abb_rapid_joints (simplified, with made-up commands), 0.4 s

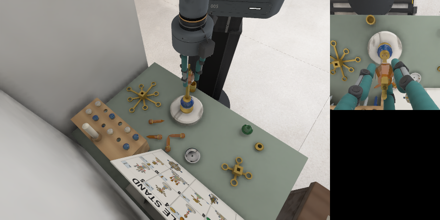R joints -44 83 25 130 -8 30 -60, 394 -73 230, 0 0 -100, -24 97 0, 36. Torso joints 877. Base. Camera 792 -32 706, -48 -17 -86, -21 97 -7
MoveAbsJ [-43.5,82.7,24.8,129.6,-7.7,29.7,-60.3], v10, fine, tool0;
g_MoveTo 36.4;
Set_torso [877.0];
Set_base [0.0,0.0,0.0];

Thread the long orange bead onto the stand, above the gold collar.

MoveAbsJ [-44.1,83.2,28.0,130.0,-6.4,25.4,-59.3], v50, fine, tool0;
g_MoveTo 32.2;
